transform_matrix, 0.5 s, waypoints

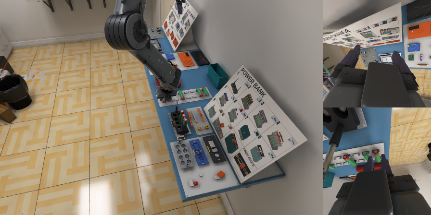R 81 -254 879, 0 46 -89, -100 -1 -1, 25. L 325 329 1114, 20 30 -93, -41 -84 -35, 94. Base. Camera -84 -1002 1622, 14 67 -73, 98 -20 0
right matrix: 0.015 -1.000 -0.002 0.081 -0.887 -0.015 0.461 -0.254 -0.461 -0.005 -0.887 0.879; gripper: 0.025
left matrix: 0.890 -0.410 0.202 0.325 -0.454 -0.840 0.296 0.329 0.048 -0.355 -0.934 1.114; gripper: 0.094
base: 0.000 0.000 0.000

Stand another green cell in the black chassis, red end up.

right matrix: 0.015 -1.000 -0.005 0.084 -0.891 -0.016 0.453 -0.257 -0.453 -0.003 -0.892 0.844
left matrix: 0.890 -0.410 0.202 0.325 -0.454 -0.841 0.295 0.329 0.048 -0.354 -0.934 1.114
